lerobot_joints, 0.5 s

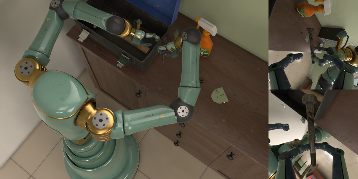R joints 92 49 -66 84 120 -105 104, 410 -166 238, -27 49 -83, 44 -71 -56, 3, tips 0 -8 83, 0 5 84. L joints 101 22 -80 107 -108 51 32, 418 -126 270, 39 -72 -57, 27 -50 82, 35, tips 0 23 85, 0 -23 85. Torso joints 329. Camera -65 -473 1337, 25 26 -93, 60 -80 -6
{"right_j1.pos": 92.5, "right_j2.pos": 48.8, "right_j3.pos": -65.5, "right_j4.pos": 83.8, "right_j5.pos": 120.1, "right_j6.pos": -105.4, "right_j7.pos": 103.8, "right_grip.pos": 3, "right_thumb_x.pos": 0.0, "right_thumb_y.pos": -8.3, "right_thumb_z.pos": 83.2, "right_index_x.pos": 0.0, "right_index_y.pos": 5.4, "right_index_z.pos": 84.2, "left_j1.pos": 101.1, "left_j2.pos": 21.8, "left_j3.pos": -79.8, "left_j4.pos": 107.1, "left_j5.pos": -108.1, "left_j6.pos": 50.5, "left_j7.pos": 32.0, "left_grip.pos": 42, "left_thumb_x.pos": 0.0, "left_thumb_y.pos": 23.0, "left_thumb_z.pos": 84.6, "left_index_x.pos": 0.0, "left_index_y.pos": -22.8, "left_index_z.pos": 84.8, "t1.pos": 328.8}

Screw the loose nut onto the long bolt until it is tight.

{"right_j1.pos": 93.2, "right_j2.pos": 48.2, "right_j3.pos": -65.0, "right_j4.pos": 83.9, "right_j5.pos": 121.5, "right_j6.pos": -104.3, "right_j7.pos": 108.2, "right_grip.pos": 0, "right_thumb_x.pos": 0.0, "right_thumb_y.pos": 3.9, "right_thumb_z.pos": 74.5, "right_index_x.pos": 0.0, "right_index_y.pos": -14.4, "right_index_z.pos": 65.3, "left_j1.pos": 101.1, "left_j2.pos": 21.8, "left_j3.pos": -79.8, "left_j4.pos": 107.1, "left_j5.pos": -108.1, "left_j6.pos": 50.5, "left_j7.pos": 32.0, "left_grip.pos": 42, "left_thumb_x.pos": 0.0, "left_thumb_y.pos": 23.3, "left_thumb_z.pos": 84.3, "left_index_x.pos": 0.0, "left_index_y.pos": -22.6, "left_index_z.pos": 84.8, "t1.pos": 328.8}
